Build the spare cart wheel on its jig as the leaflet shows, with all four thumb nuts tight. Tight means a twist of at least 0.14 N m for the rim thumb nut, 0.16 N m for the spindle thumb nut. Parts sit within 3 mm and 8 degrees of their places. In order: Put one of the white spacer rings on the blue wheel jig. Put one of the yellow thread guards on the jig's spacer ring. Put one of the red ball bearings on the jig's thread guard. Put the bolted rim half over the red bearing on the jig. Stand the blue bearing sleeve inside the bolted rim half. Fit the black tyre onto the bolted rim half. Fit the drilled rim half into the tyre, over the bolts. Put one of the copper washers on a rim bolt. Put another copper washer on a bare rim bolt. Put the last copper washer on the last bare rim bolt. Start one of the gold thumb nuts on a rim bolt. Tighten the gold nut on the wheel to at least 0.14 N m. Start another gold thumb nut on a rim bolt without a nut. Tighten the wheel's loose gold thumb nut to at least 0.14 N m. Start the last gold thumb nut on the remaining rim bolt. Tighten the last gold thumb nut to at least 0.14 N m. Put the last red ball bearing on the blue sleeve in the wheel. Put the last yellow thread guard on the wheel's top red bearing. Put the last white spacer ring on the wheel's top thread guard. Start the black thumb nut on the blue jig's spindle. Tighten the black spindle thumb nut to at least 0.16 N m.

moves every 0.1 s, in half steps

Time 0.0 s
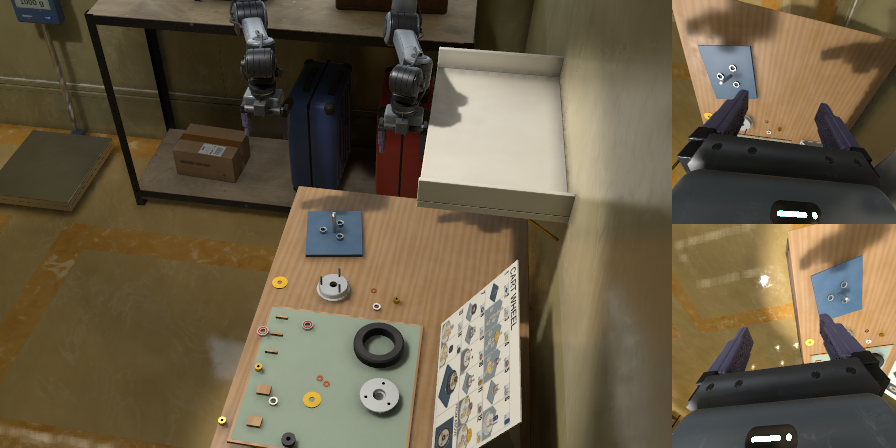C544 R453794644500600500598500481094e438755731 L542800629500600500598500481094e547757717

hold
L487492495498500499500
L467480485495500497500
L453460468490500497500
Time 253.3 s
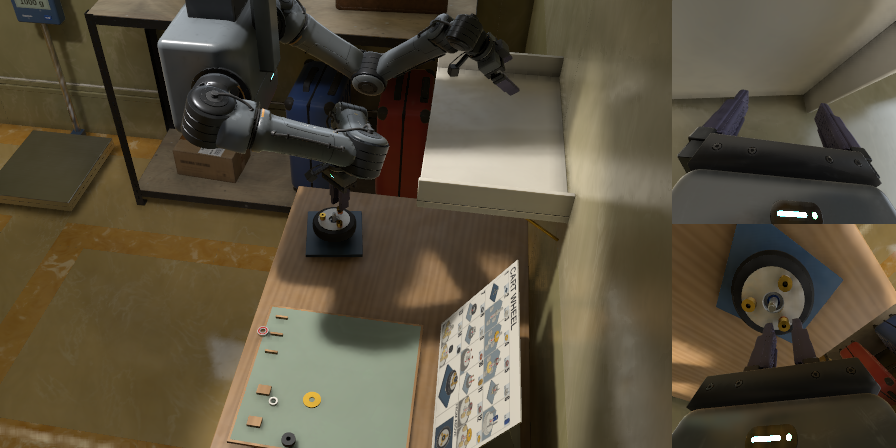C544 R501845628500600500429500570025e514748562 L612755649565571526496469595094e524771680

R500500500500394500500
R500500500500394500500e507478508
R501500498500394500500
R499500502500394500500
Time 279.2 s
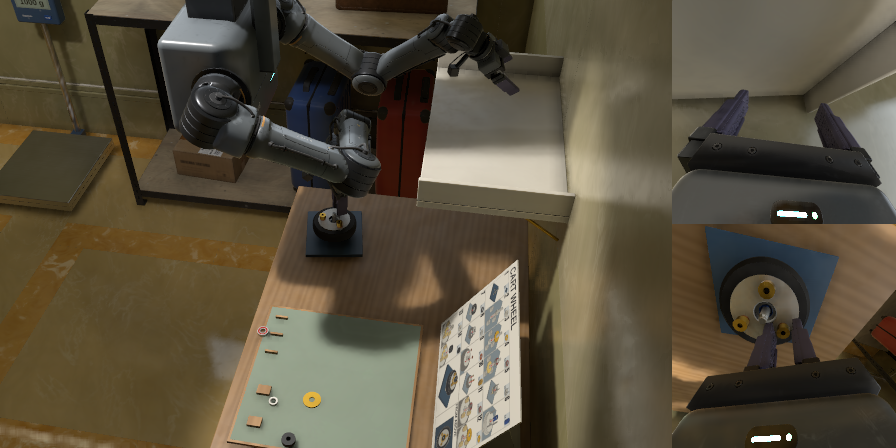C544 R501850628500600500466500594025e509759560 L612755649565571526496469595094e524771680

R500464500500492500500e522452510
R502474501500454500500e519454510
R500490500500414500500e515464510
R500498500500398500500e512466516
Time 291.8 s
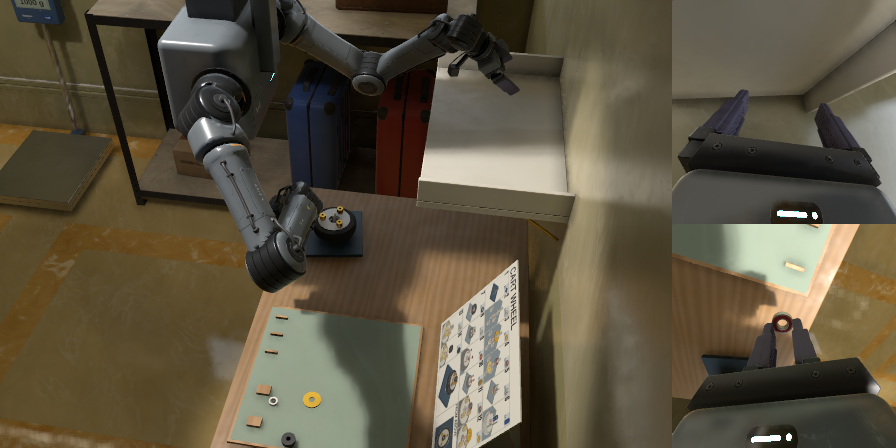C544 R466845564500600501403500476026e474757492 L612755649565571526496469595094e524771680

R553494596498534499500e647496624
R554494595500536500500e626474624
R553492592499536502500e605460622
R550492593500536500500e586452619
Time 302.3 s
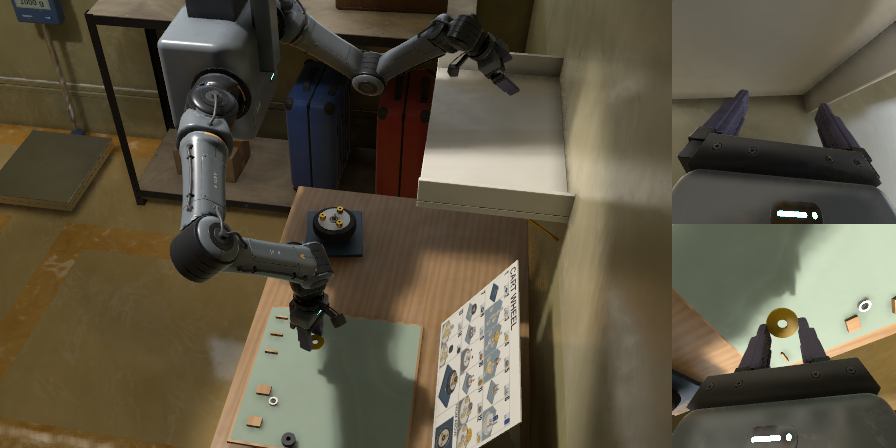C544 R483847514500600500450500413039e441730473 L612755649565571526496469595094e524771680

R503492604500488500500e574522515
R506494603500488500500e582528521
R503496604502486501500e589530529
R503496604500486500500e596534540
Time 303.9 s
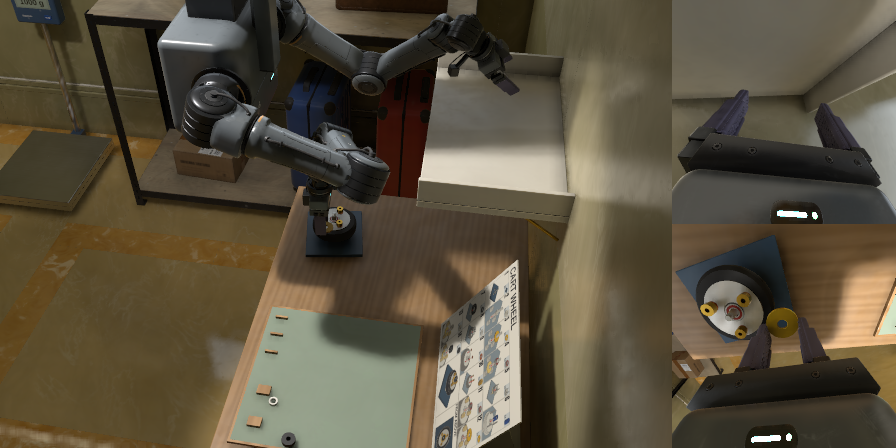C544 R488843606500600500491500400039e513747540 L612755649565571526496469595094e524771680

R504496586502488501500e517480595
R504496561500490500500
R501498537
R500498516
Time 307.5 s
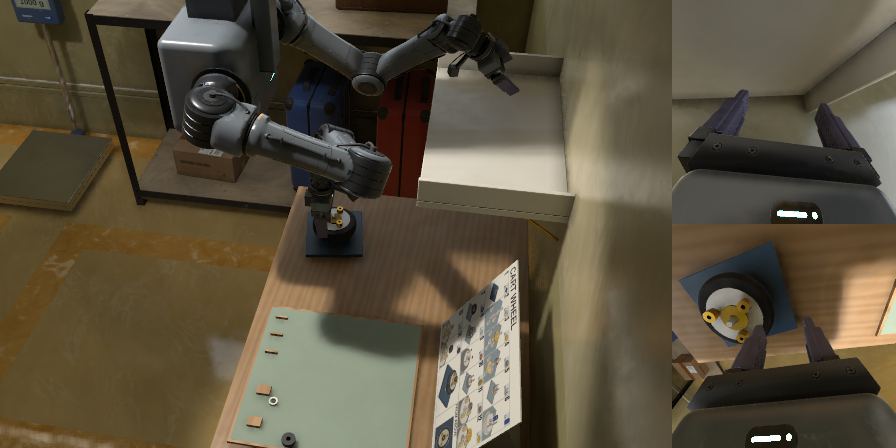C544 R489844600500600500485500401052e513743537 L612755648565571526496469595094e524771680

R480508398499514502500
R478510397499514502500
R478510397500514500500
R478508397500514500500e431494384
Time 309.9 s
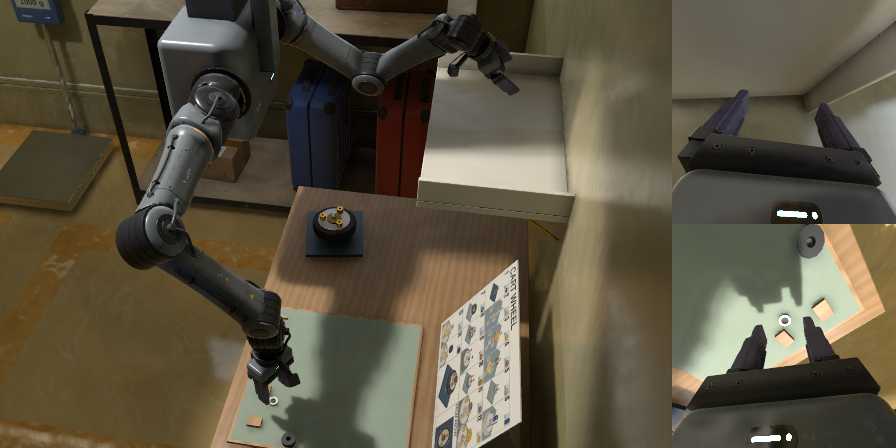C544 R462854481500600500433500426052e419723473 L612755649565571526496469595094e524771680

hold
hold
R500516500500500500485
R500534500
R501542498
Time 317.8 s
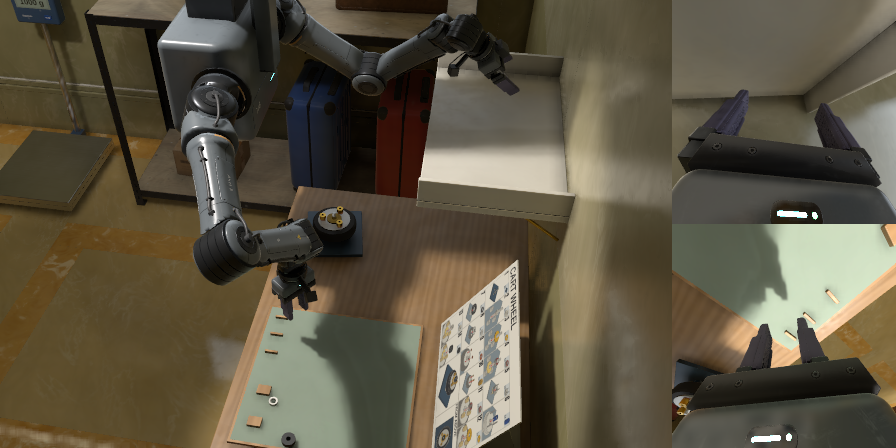C544 R472847531500600501425500434037e450734474 L612755649565571526496469595094e524771680

R480514401500492500500
R480512401500494500500
R480512401498494499500
R480514401498492499500
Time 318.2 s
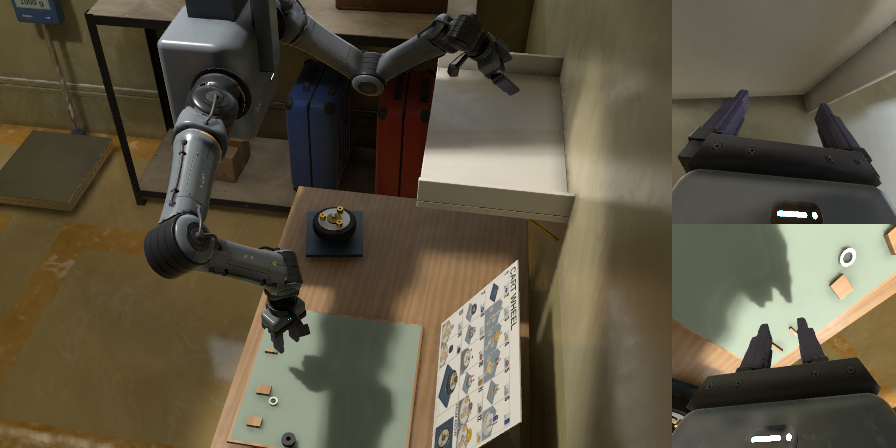C544 R467850509500600500428500430037e430727472 L612755649565571526496469595094e524771680

R483514400500492500500
R482512402500494500500
R483512409500494500500
R484510419500494500500
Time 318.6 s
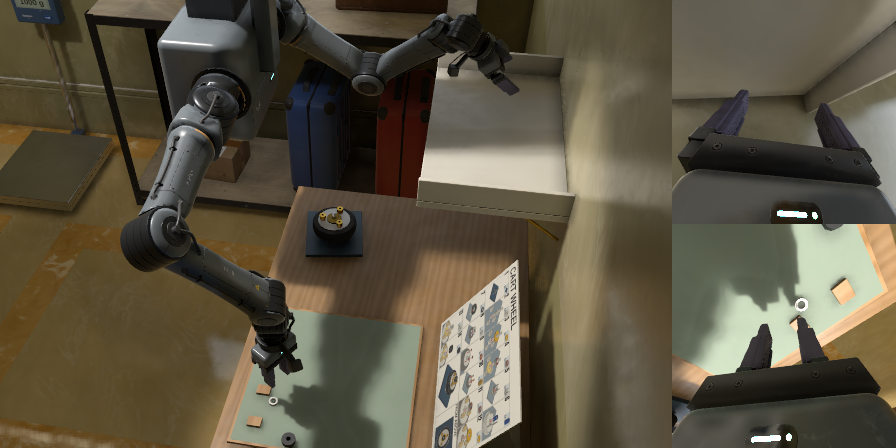C544 R463853488500600501432500427037e421724473 L612755649565571526496469595094e524771680

R490508442
R494504465
R497502485
hold
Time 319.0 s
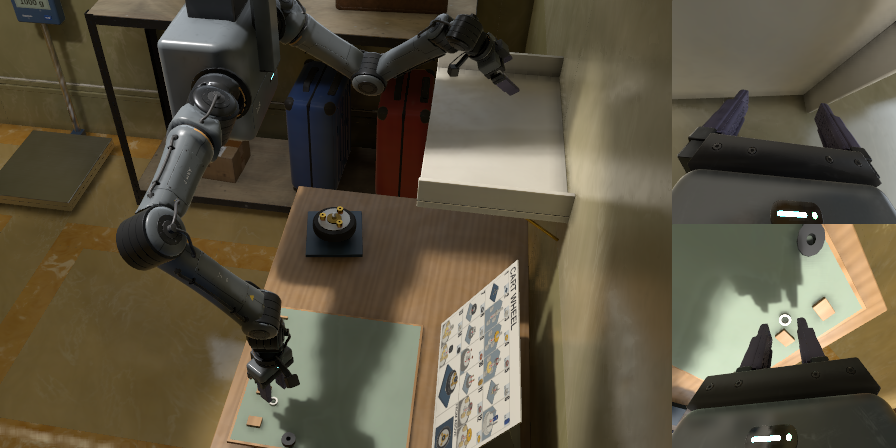C544 R462854481500600501433500426037e419723473 L612755649565571526496469595094e524771680

hold
R500516500
R501532498500498500500
R504540497
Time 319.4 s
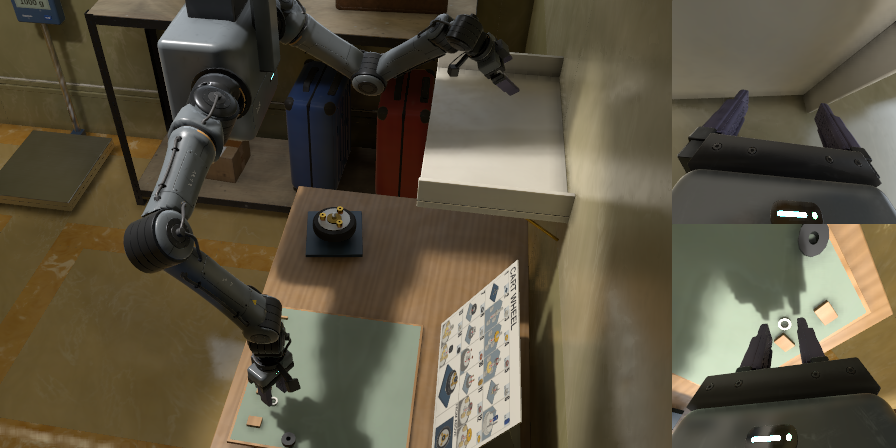C544 R462859481500600501433500426037e422724473 L612755649565571526496469595094e524771680

R504540497
R500534500
R500526500
R500514500
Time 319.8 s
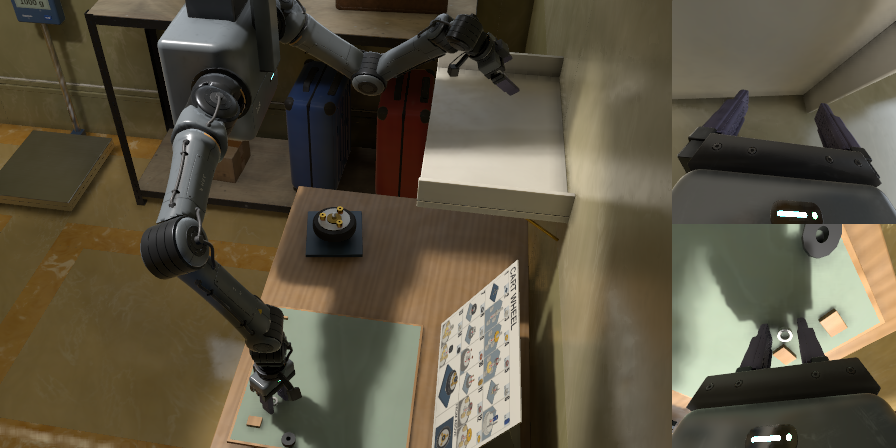C544 R462866480500600501433500426037e428728472 L612755649565571526496469595094e524771680

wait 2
R498500499500500500473
R498500499
hold
R498500499
hold
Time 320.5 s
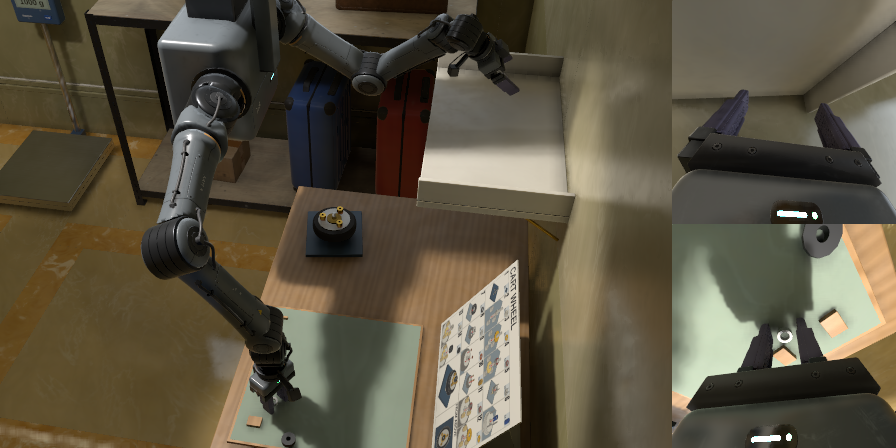C544 R462866480500600501433500426027e428729472 L612755649565571526496469595094e524771680

hold
hold
R500496500
R500482500500502500500
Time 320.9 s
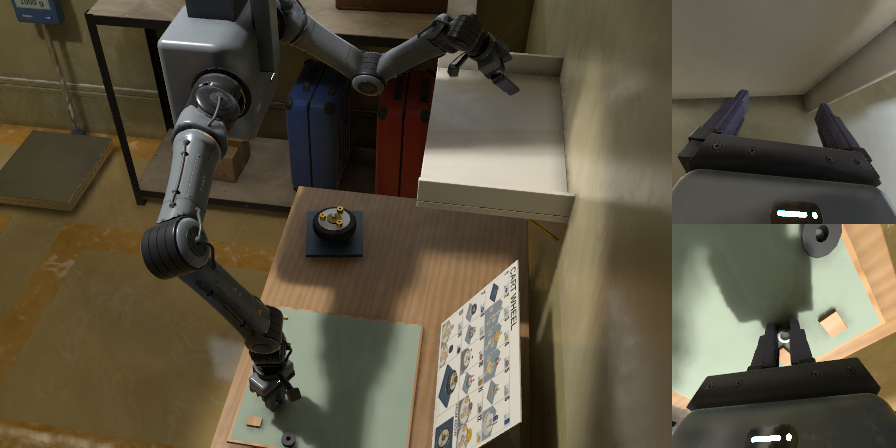C544 R462865480500600501433500426019e428728472 L612755649565571526496469595094e524771680

R502464505
R507444524500506500500
R512434550500510500500
R515442574500510500500
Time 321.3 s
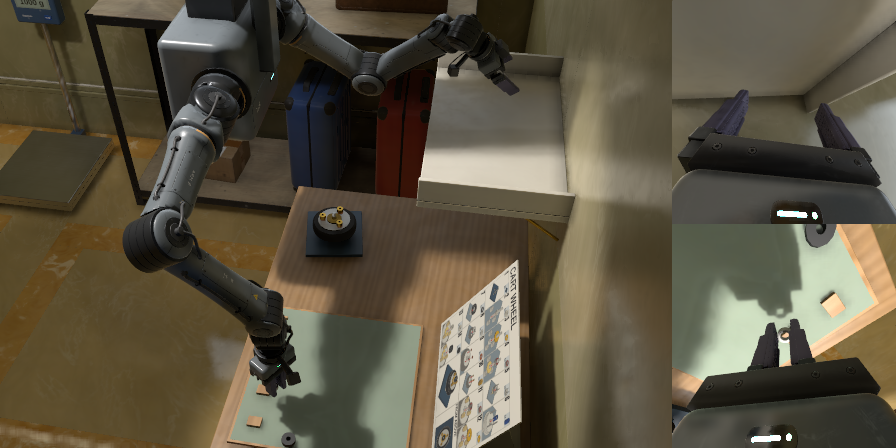C544 R463854486500600500430500429019e420724473 L612755648565571526496469595094e524771680

R520460590500508500500
R522474598500506500500
R523482601500506500500
R521488600502506501500
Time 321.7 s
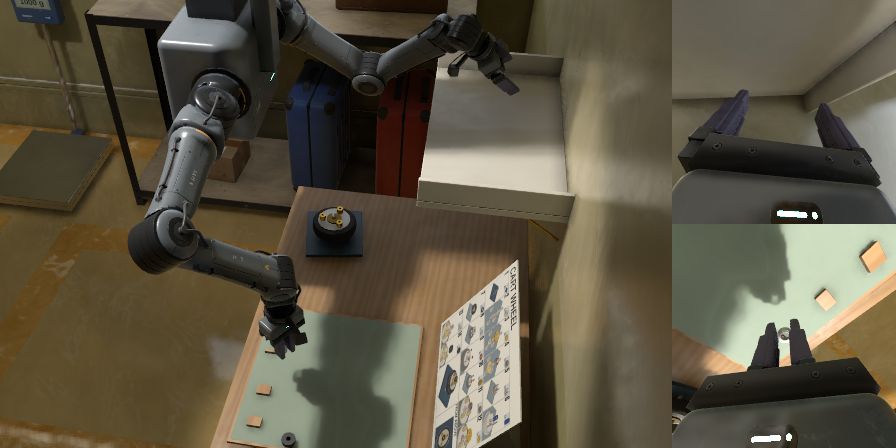C544 R467848504501600500426500432019e425725472 L612755649565571526496469595094e524771680

R522492603502504501500
R522496603500506500500
R523496601500506500500
R523496601500506500500e608544524
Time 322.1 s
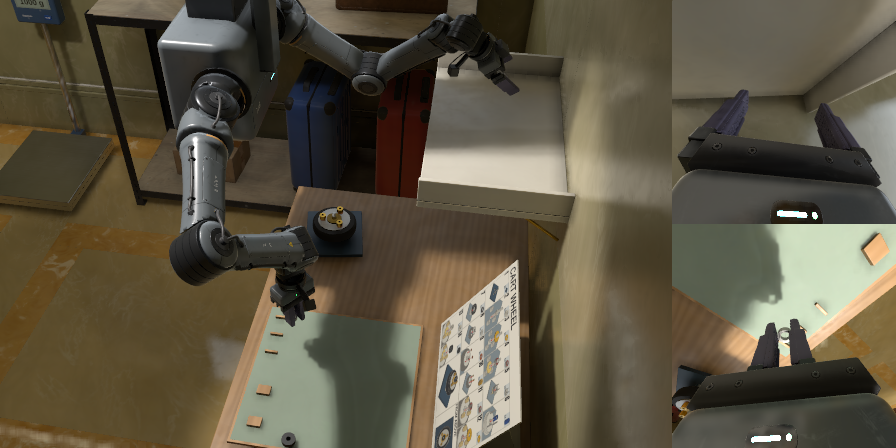C544 R473846529500600500423501436019e443734473 L612755649565571526496469595094e524771680

R522496603499506502500e618548534
R523494601499506502500e619550548
R520496602502508501500e615546561
R521496600500508500500
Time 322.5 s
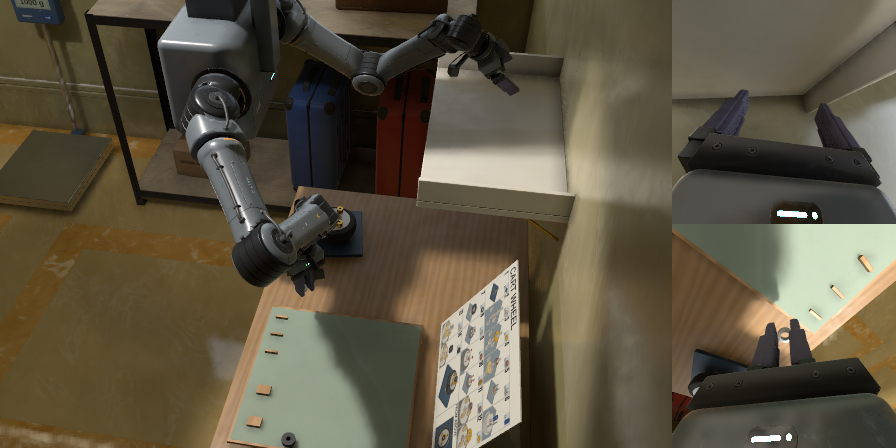C544 R478845549500600500421500439019e469744483 L612755649565571526496469595094e524771680

R523496601500506500500
R522496603500506500500e601536595
R520494602500508500500e609510610
R523494601500508500500e607488618
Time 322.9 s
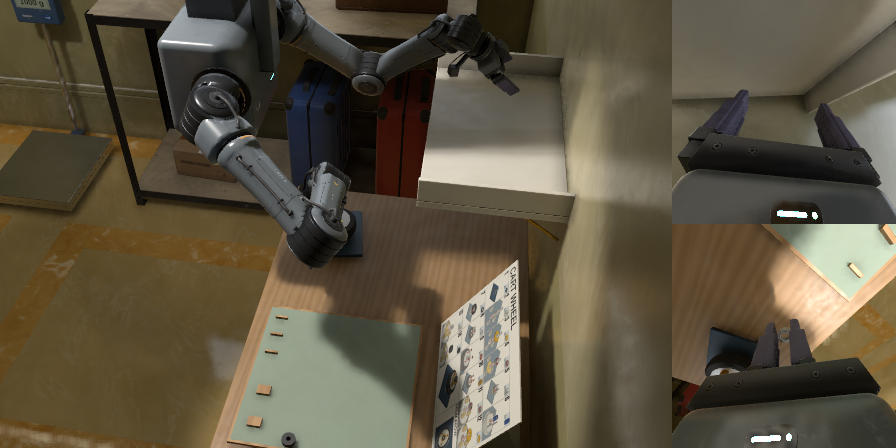C544 R484844574500600500417501444019e493751504 L612755649565571526496469595094e524771680

R523494601500506500500e592480624
R520494602500506500500e574482621
R520494602502506501500e555480618
R521494600502506501500e541480615
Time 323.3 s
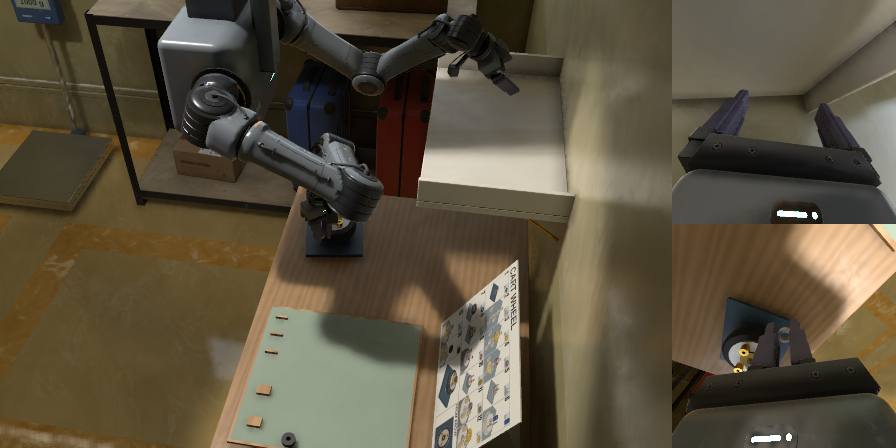C544 R489843596500600500415500448019e510747531 L612755649565571526496469595094e524771680

R521496600500506500500e528492605
R520496594500506500500e520488599
R517496584500506500500e515480587
R514496559500504500500e506486560
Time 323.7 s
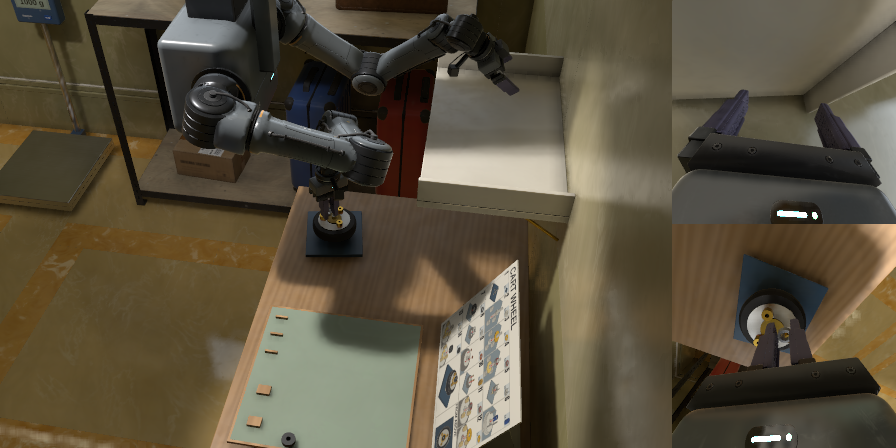C544 R494842616500600500412500452019e516744553 L612755649565571526496469595094e524771680

R510498537e501496532
R505498516e501500512
Re502498501
hold
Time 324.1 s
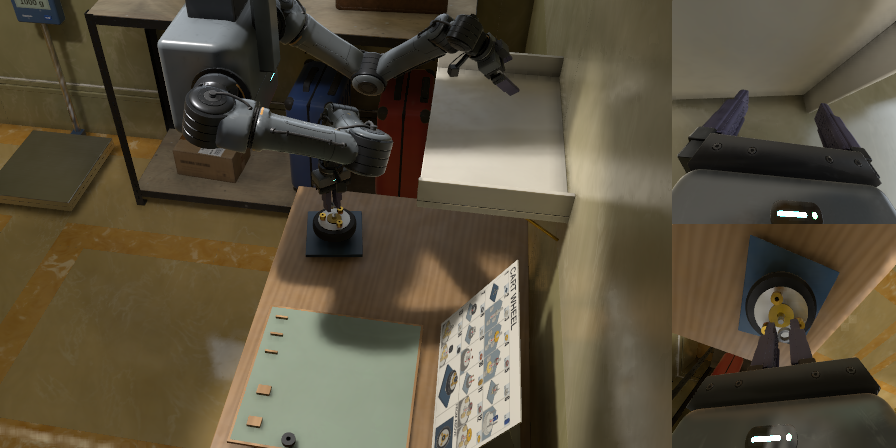C544 R495841622500600500412500453019e516743558 L612755649565571526496469595094e524771680

hold
R506510492
R513518489
R512522490
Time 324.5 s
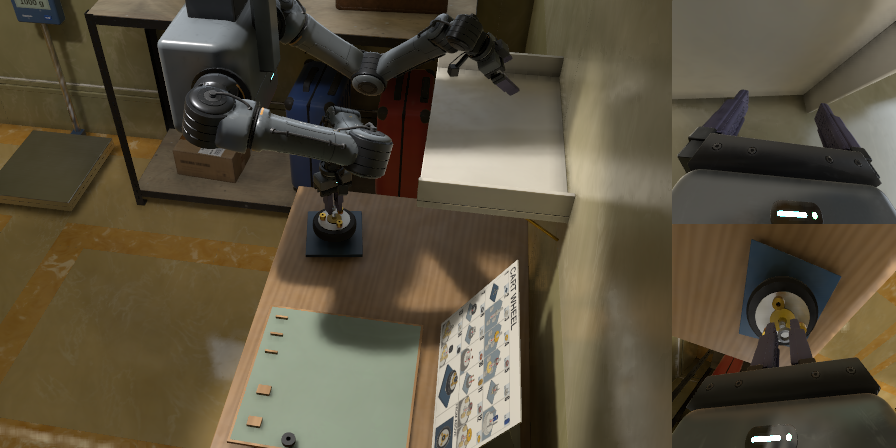C544 R497843620500600500412500453019e516744556 L612755649565571526496469595094e524771680

R507520495
R501520498
R500520500
R500520500
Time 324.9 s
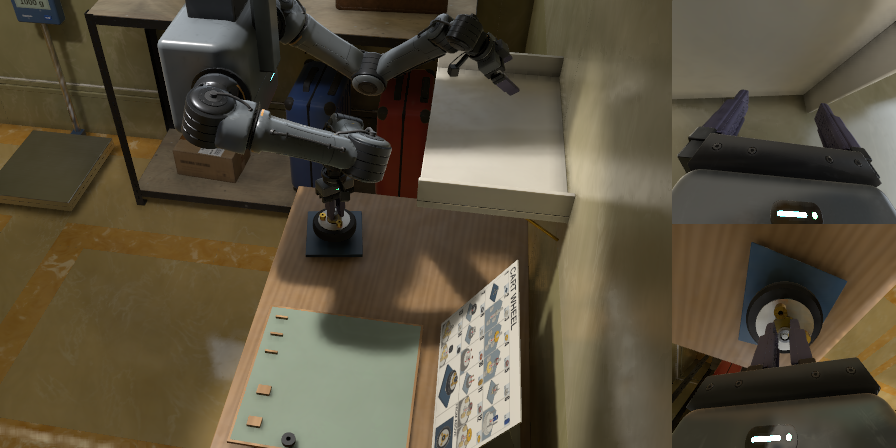C544 R497848619500600500412500453019e515746556 L612755649565571526496469595094e524771680

R500516500
R500510500
hold
hold
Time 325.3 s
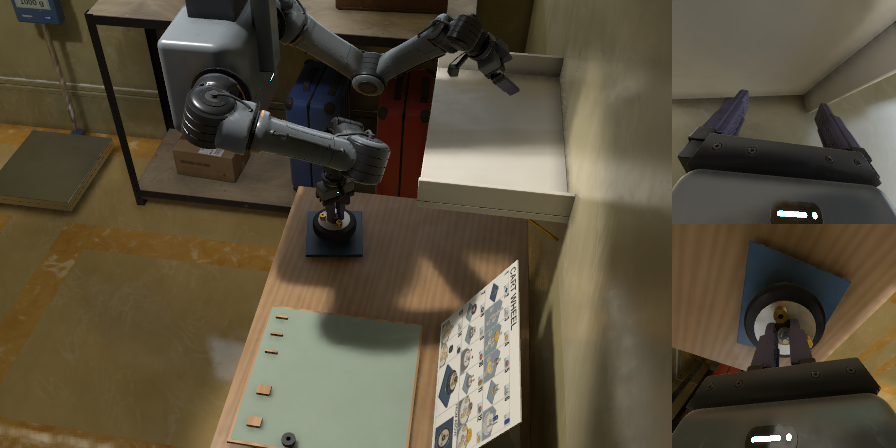C544 R498850619500600500412500453019e514747556 L612755649565571526496469595094e524771680

hold
R500500500500502500514
R500500500500502500506
R500500500500500500500
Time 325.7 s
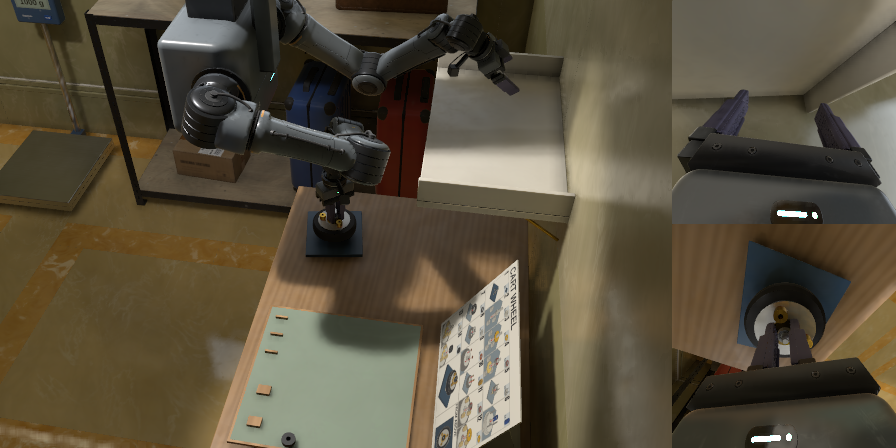C544 R498850619500600500411500454019e514748556 L612755649565571526496469595094e524771680

hold
hold
hold
R500490500
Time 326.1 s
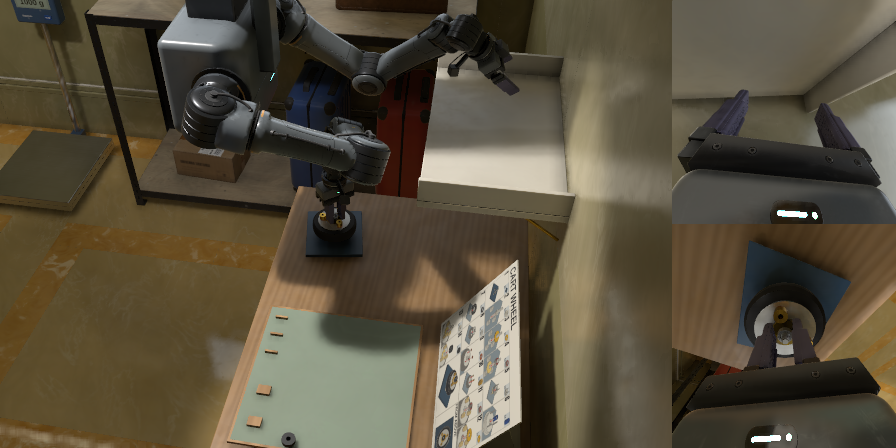C544 R497850619500600500412500453025e514748556 L612755649565571526496469595094e524771680

R500476500
R498468490500498500500
R496468469500496500500
R493476442500496500500
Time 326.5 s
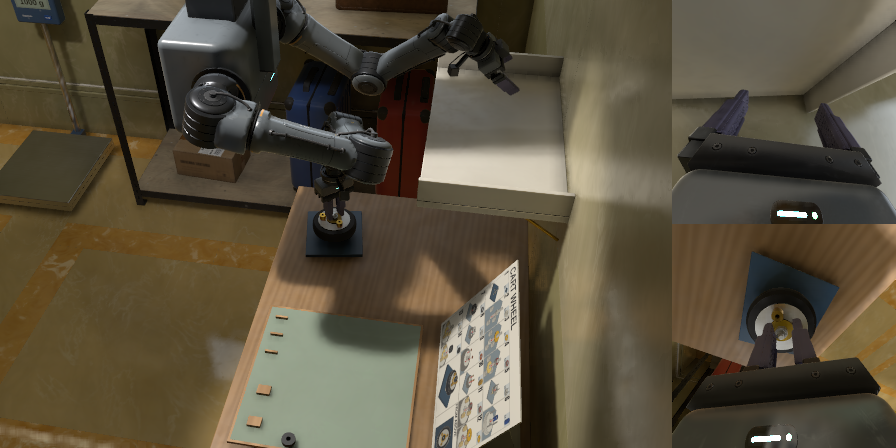C544 R497843615500600500413500452025e515744552 L612755649565571526496469595094e524771680

R488490416500494500500e499478425
R484502403500494500500e493482412
R486506399500494500500e483488405
R486506399500494500500e476486401
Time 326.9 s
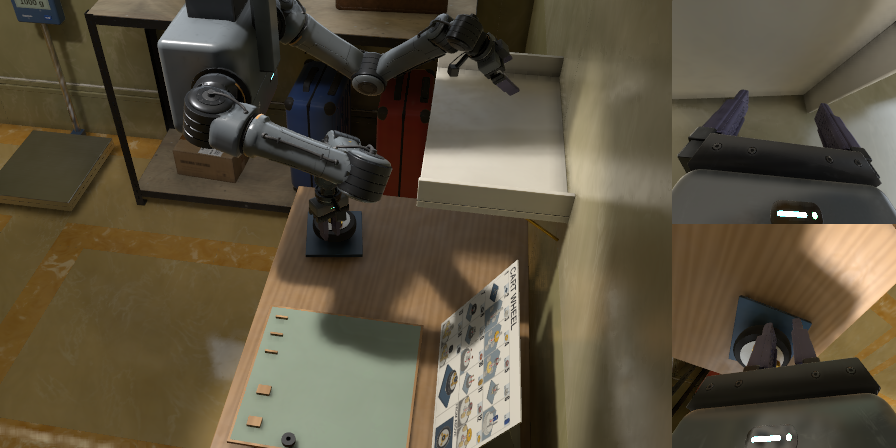C544 R493843594500600500415501448025e513740534 L612755649565571526496469595094e524771680

R484506398500494500500e469484402
R484508398499494502500e462482401
R486508399499494502500e444494393
R486506399500494500500e422504383
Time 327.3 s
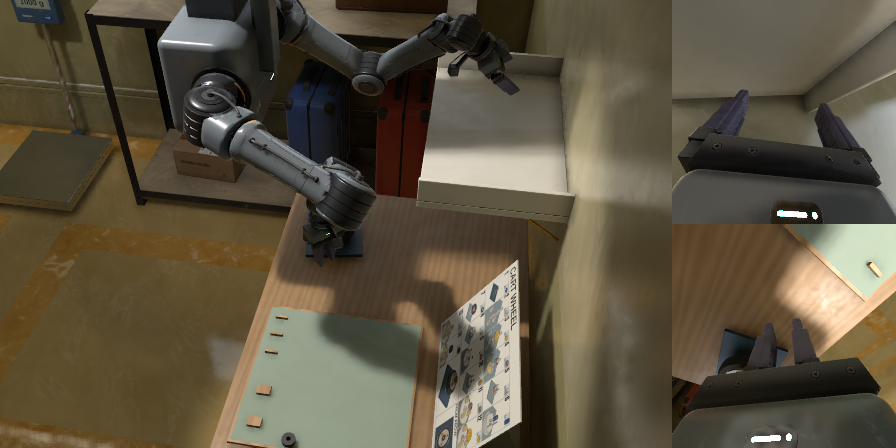C544 R490845571500600500417500444025e504737511 L612755649566571526496469595094e524771680

R484506398500494500500e402508382
R484508398500494500500e390506391
R484508398500494500500e385496405
R487506398500494500500e388484422
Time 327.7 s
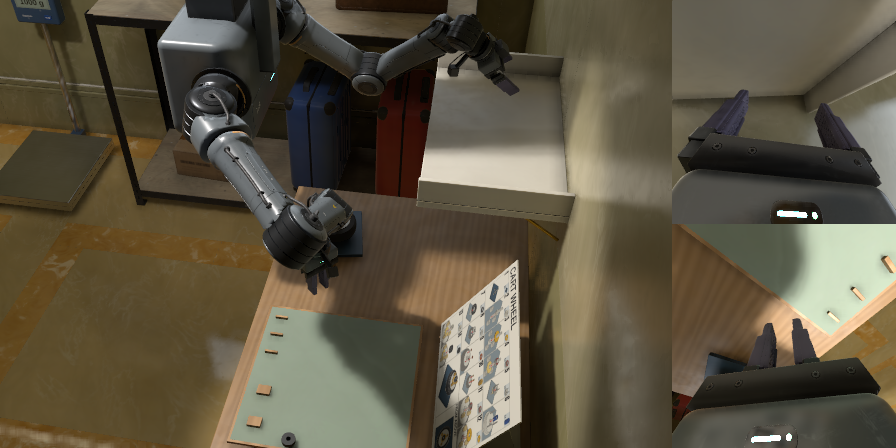C544 R486846549500600500420500440025e480738487 L612755649565571526496469595094e524771680

R486506399500494500500e382484432
R486508399500494500500
R484508398500494500500
R487506398498494499500
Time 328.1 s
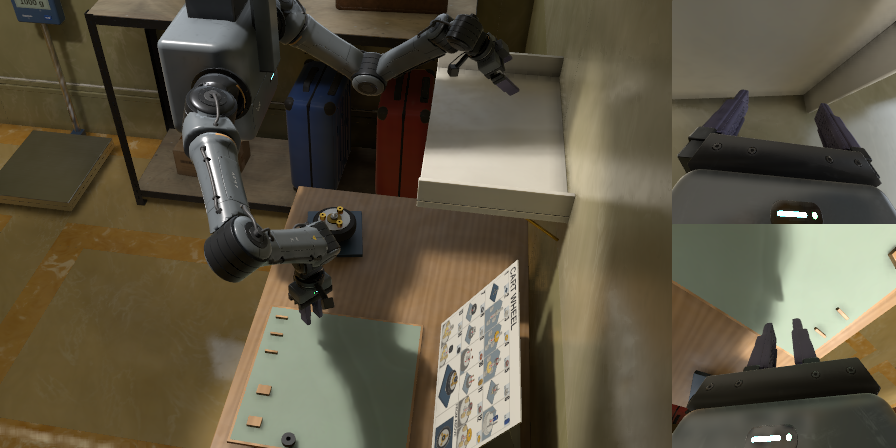C544 R482848526500600500423500437025e455733475 L612755649565571526496469595094e524771680

R486506399500494500500
R485506401501494498500
R486506399501494498500
R486506399500494500500
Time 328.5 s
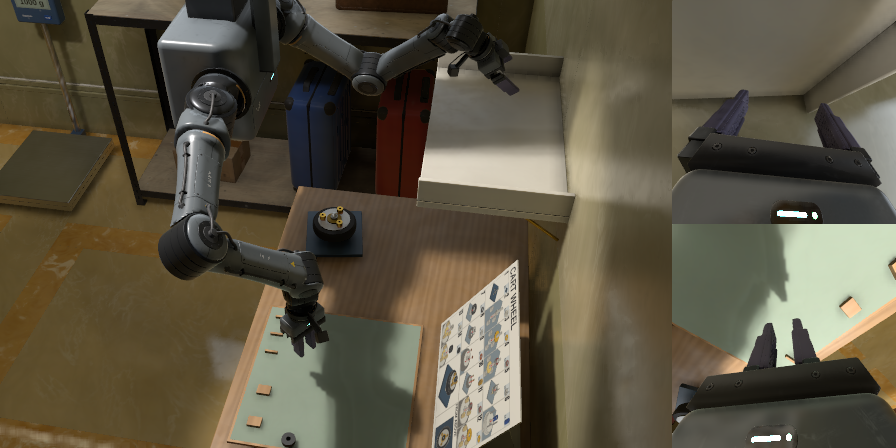C544 R479849507500600501425501433025e436728472 L612755649565571526496469595094e524771680

R486506399500494500500
R486508399498494499500
R484508398498494499500
R486506399500494500500
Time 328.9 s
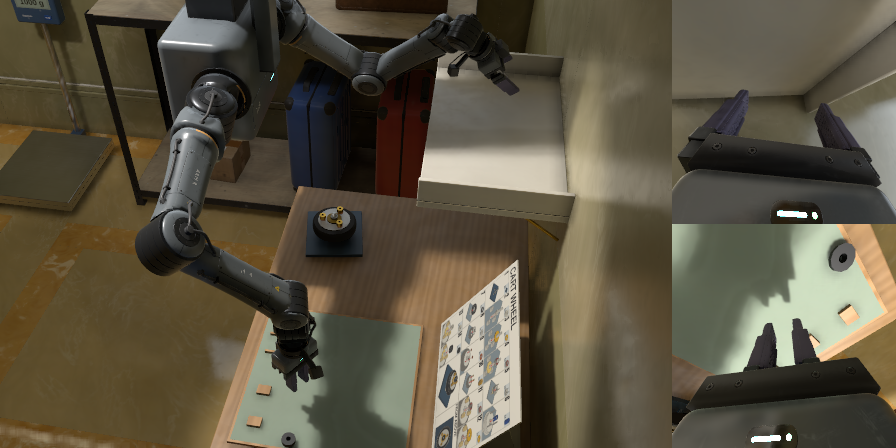C544 R475851481500600500429500430025e427725472 L612755649565571526496469595094e524771680

R486506399500494500500
R486506404500494500500
R486504411500494500500
R490504429
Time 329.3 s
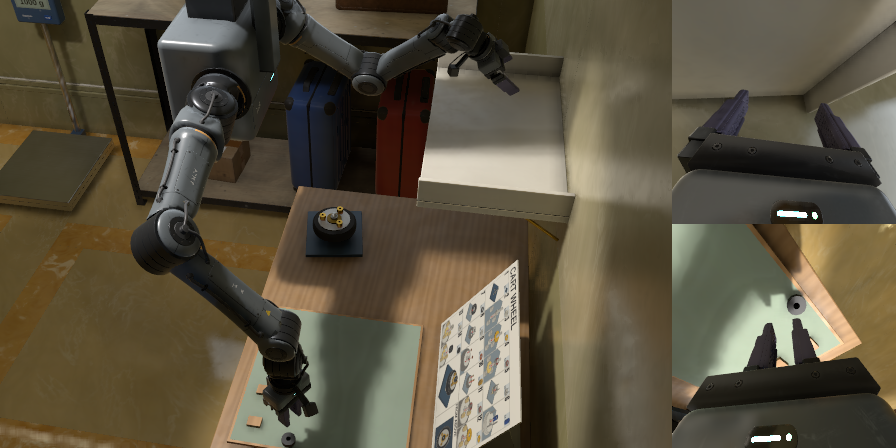C544 R471852461500600501432501426025e425725472 L612755649565571526496469595094e524771680

R494504452497498501500
R497502476
R499500493
R499500497500500500500
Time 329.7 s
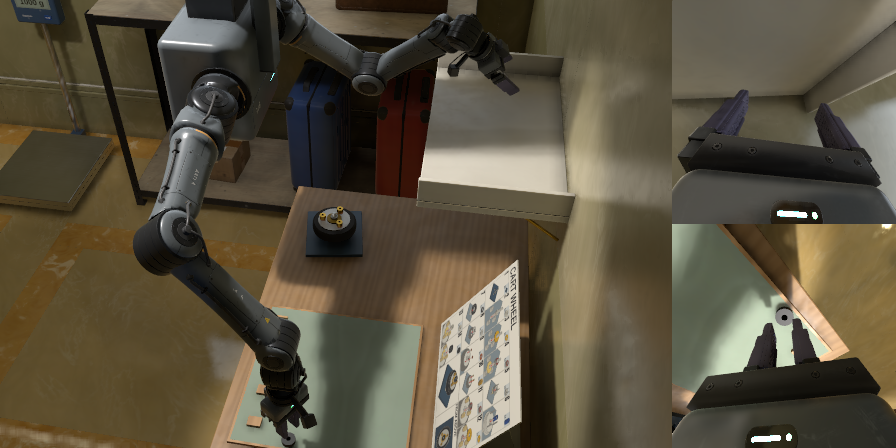C544 R471852456500600500433500426025e426725472 L612755649565571526496469595094e524771680

hold
hold
R499500502500500500522
hold
R500500500
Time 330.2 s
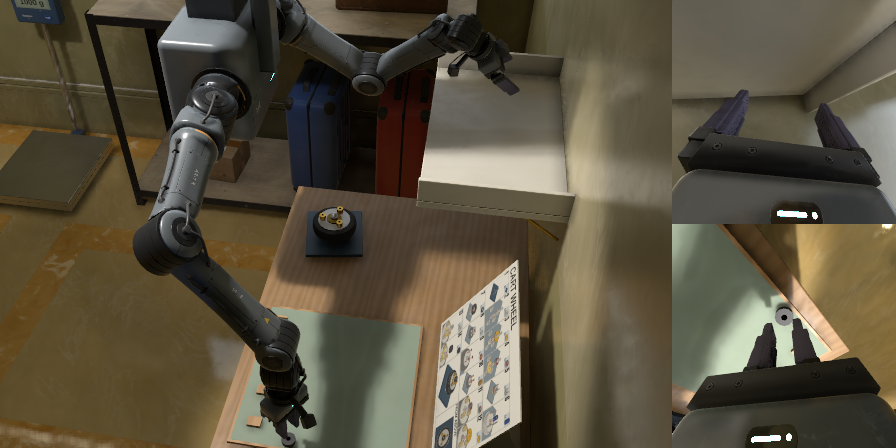C544 R470852456500600500433500426032e426725472 L612755649565571526496469595094e524771680

hold
hold
hold
R500510500
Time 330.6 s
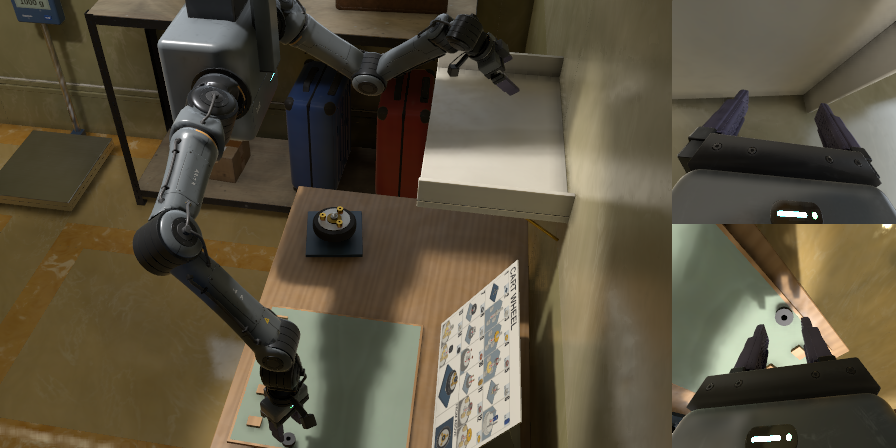C544 R471853456500600500433500426047e426725472 L612755649565571526496469595094e524771680

R499528502
R498540504
R499542502
R498538499
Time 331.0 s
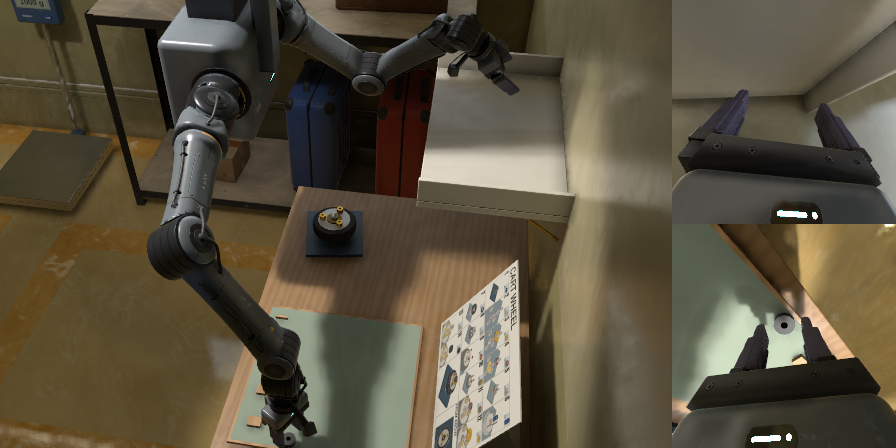C544 R470860457500600500433500426047e431728472 L612755649565571526496469595094e524771680

R498532499
R500522500
hold
hold
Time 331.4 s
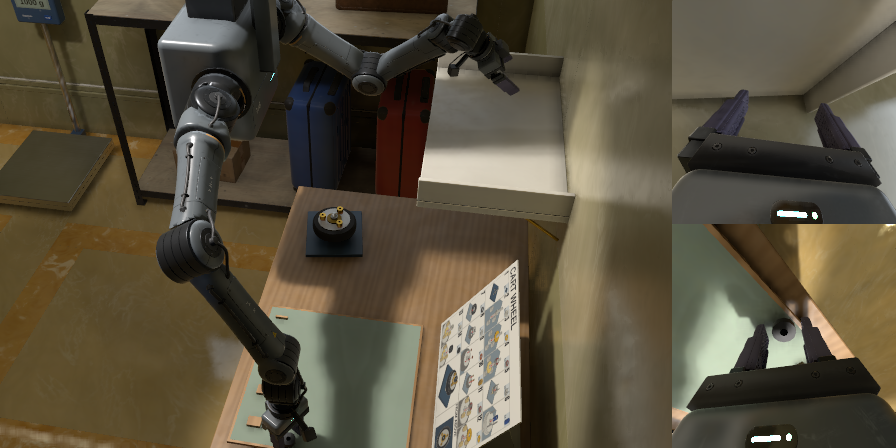C544 R470865457500600500433500426047e434731472 L612755649565571526496469595094e524771680

hold
hold
R500500500500500500473
hold
R503500499
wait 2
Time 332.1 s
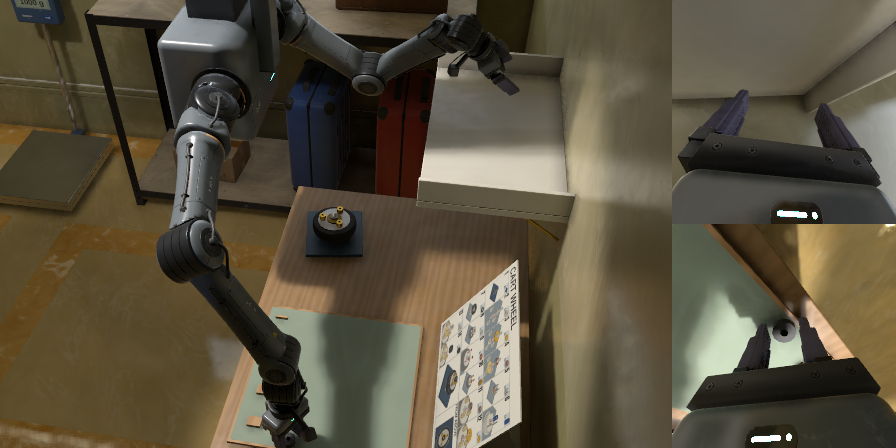C544 R470865456500600500433500426035e435731472 L612755649565571526496469595094e524771680

hold
hold
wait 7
R500496500
R500482500
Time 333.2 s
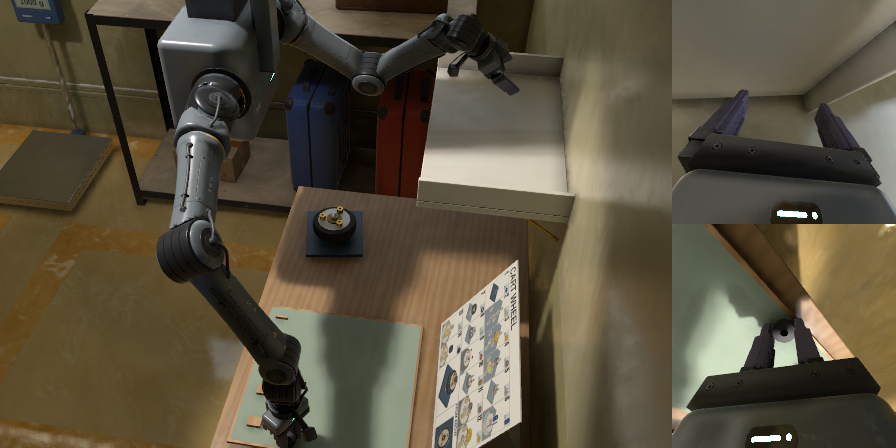C544 R470865457500600500433500426030e434731472 L612755649565571526496469595094e524771680

R500464504
R500444525
R505434550
R509444573
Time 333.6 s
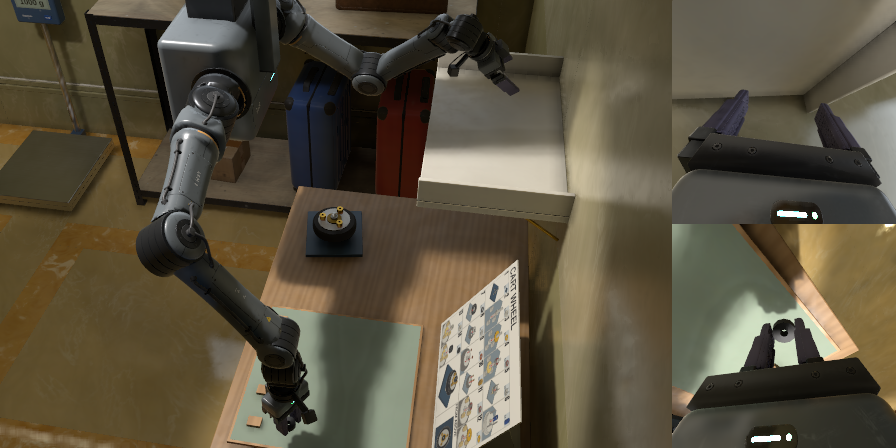C544 R471853462500600500433500426030e425725472 L612755648565571526496469595094e524771680

R511460590
R512474600
R512482601
R511490603
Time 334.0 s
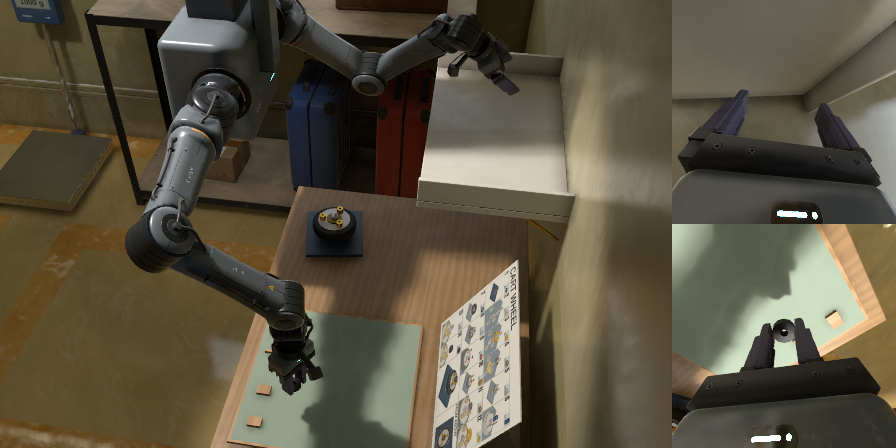C544 R474846483500600500433500426030e423724472 L612755649565571526496469595094e524771680

R511494603
R512496604
R513496602
R513496602e561520501
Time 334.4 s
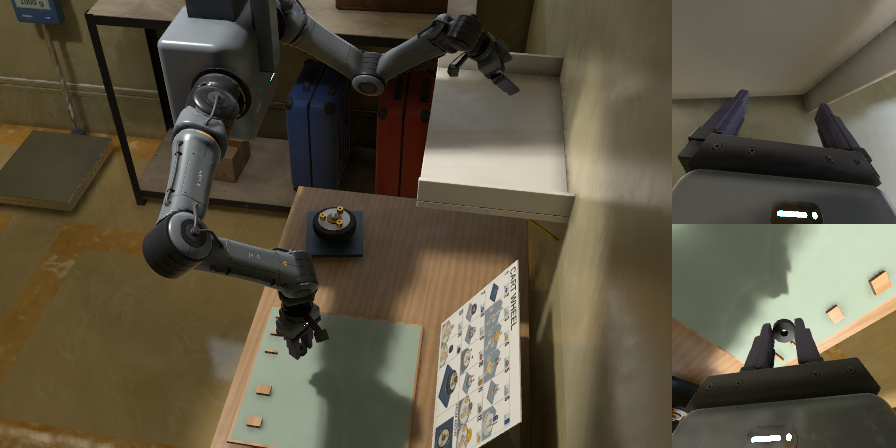C544 R477845506500600500433500426030e431727472 L612755649565571526496469595094e524771680

R512496601e574522506
R513496602e585526511
R511496603e592532520
R511496603e597536527
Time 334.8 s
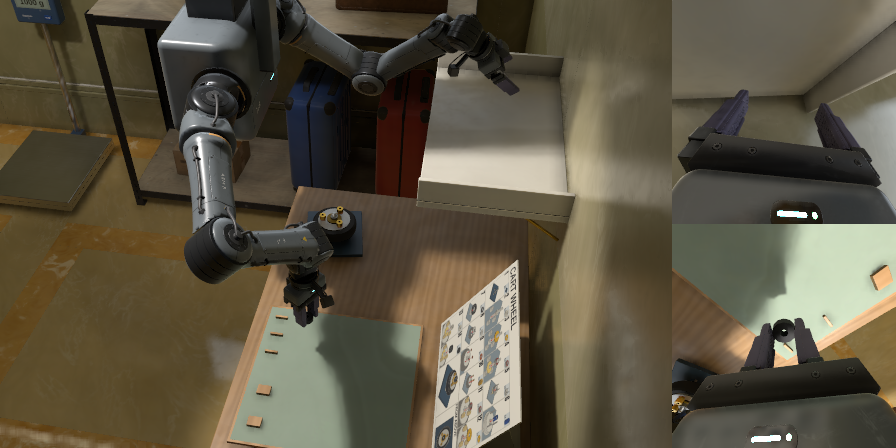C544 R480844529500600500433500426030e449733474 L612755649565571526496469595094e524771680

R512498601e605538538
R512496601
R513496602
R512496604
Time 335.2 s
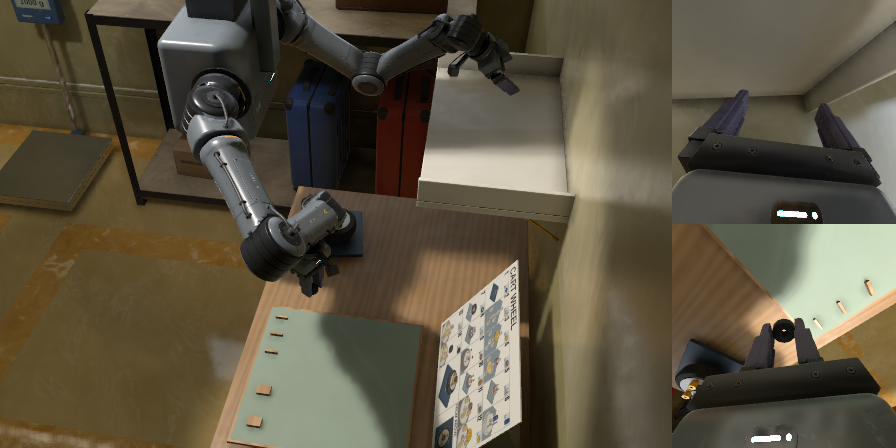C544 R483844551500600500433500426030e473742484 L612755649565571526496469595094e524771680

R512496604
R512496601e595532594
R512496601e596516606
R512496601e593500618
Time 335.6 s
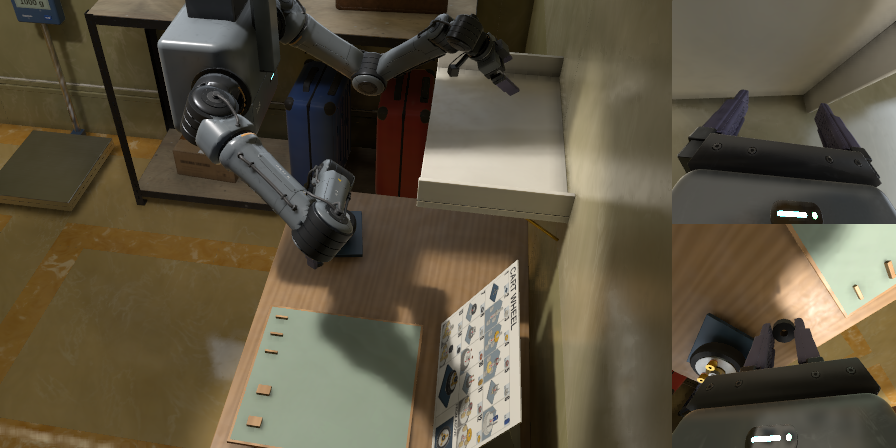C544 R486843571500600500433500426030e495749505 L612755649565571526496469595094e524771680

R512496604e585488625
R512494601e567486624
R512494601e555480622
R512496601e538488616
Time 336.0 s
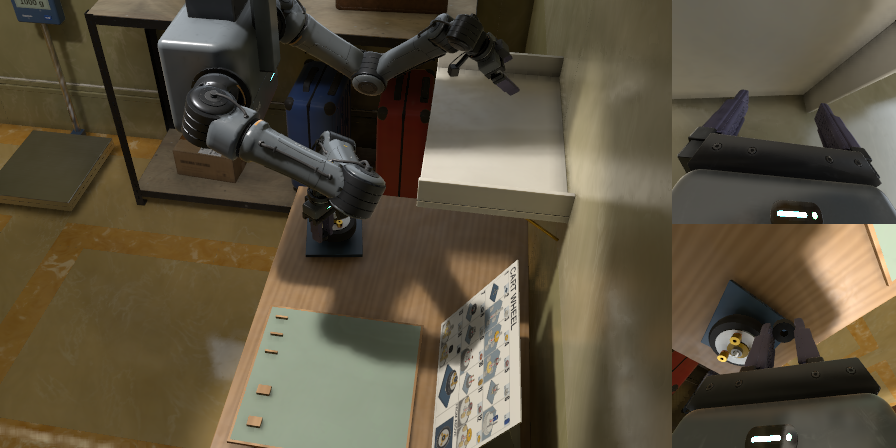C544 R489842597500600500433500426030e511745532 L612755649565571526496469595094e524771680

R512496601e526486612
R510496596e519482605
R510496583e510486587
R507496558e501498557
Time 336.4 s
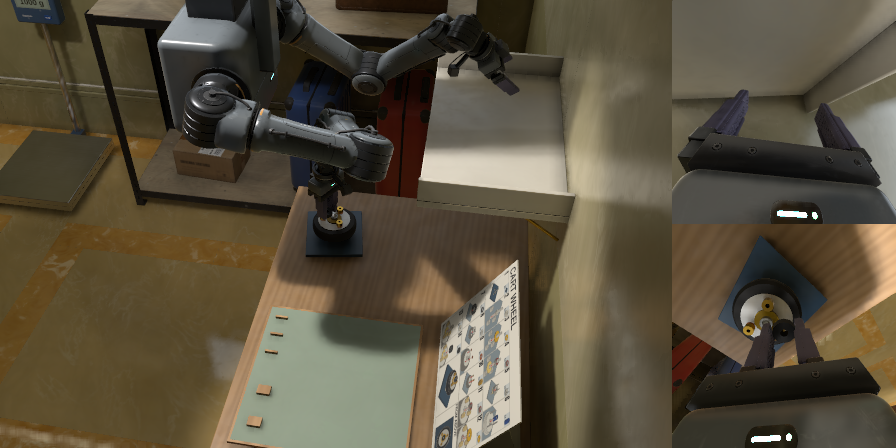C544 R492841617500600500433500426030e516742555 L612755649565571526496469595094e524771680

R503498536
R502500517
hold
hold
